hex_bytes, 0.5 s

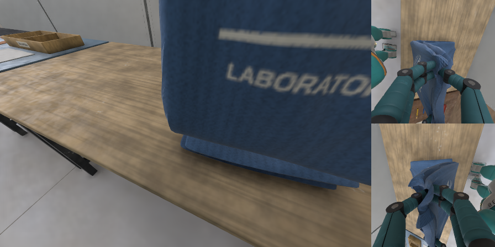R 192 -135 74, 10 93 36, -26 38 -89, 1, tips 0 -18 145, 12 2 145, -12 0 146. L 17 -136 123, 10 93 36, 26 -37 89, 1, tips 0 17 144, 12 -2 145, -12 -2 146. Base. Head 22 45. Camera 227, 0 71 71, 100 0 0

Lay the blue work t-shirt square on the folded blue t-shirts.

800800800800800800FFF800800800800800800800800800800800800800800800FFF8008008008008008008008008008226AC83A800800
